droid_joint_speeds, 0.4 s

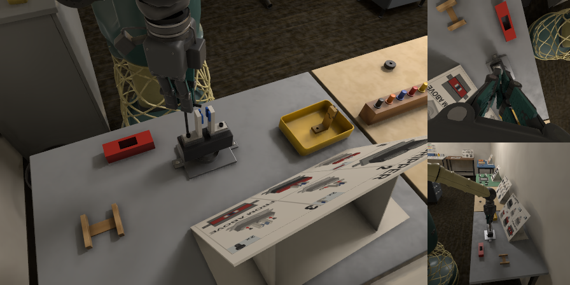R joints 159 0 21 100 -8 -60 147, 687 -33 202, 0 2 -100, -84 55 1, 4. Torso joints 465. Camera 1069 -88 601, -55 17 -81, 30 96 0

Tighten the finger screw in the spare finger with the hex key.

[-0.07, 0.13, 0.13, -0.02, -0.20, -0.04, -0.54, 1.00, 0.000]
